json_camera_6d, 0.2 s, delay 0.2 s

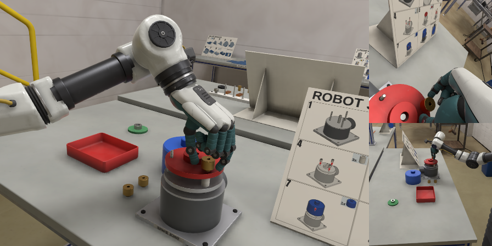R 41 67 530, -8 94 32, 92 19 -35, 18, tips 14 24 124, 15 70 125, 6 43 74, -10 40 66, -21 39 59. Base. Camera 387, 8 -94 -33
{"arm": {"position": [0.041, 0.067, 0.530], "rotation": [0.393, -0.270, 0.879, 0.916, 0.194, -0.351], "gripper": 0.018, "thumb": [0.014, 0.024, 0.124], "index": [0.015, 0.070, 0.125], "middle": [0.006, 0.043, 0.074], "ring": [-0.010, 0.040, 0.066], "little": [-0.021, 0.039, 0.059]}, "base": [0.000, 0.000, 0.000]}

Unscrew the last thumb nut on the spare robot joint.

{"arm": {"position": [0.040, 0.067, 0.530], "rotation": [0.391, -0.267, 0.881, 0.917, 0.195, -0.348], "gripper": 0.012, "thumb": [0.015, 0.028, 0.124], "index": [0.015, 0.066, 0.125], "middle": [0.006, 0.043, 0.074], "ring": [-0.010, 0.040, 0.066], "little": [-0.021, 0.040, 0.059]}, "base": [0.000, 0.000, 0.000]}
